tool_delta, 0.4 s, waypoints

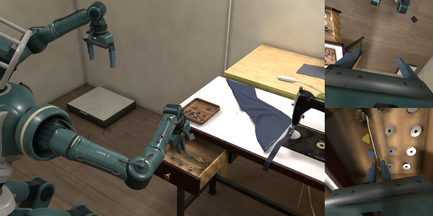R 62 998 1243, 16 97 18, -61 24 -76, 14. L -257 701 1455, 0 100 0, -79 0 61, 110. Camera 1045, -1 54 84, 100 1 0

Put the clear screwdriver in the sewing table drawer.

R500503525500500500486 L500500500
